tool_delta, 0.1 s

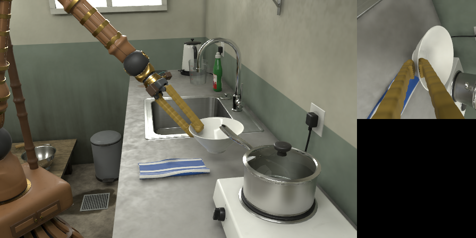R 47 473 1061, 65 68 -34, 60 -73 -32, 8. Camera 578, -1 38 93, 100 3 0

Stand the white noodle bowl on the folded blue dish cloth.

R465479476499499500492
